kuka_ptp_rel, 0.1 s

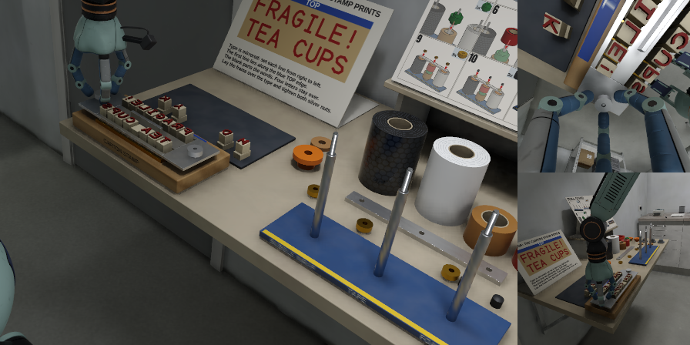R joints -22 16 120 -5 35 -157, 358 152 65, 0 1 -100, -100 -4 0, 34, tips 0 -25 146, 22 13 147, -21 12 146. Torso joints 230. Base. Camera -232 -695 589, 66 50 -56, 66 -74 11

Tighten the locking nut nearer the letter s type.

PTP_REL {A1 0.16, A2 -0.09, A3 0.13, A4 0.27, A5 -0.18, A6 -1.98}
GRIP(33.8)
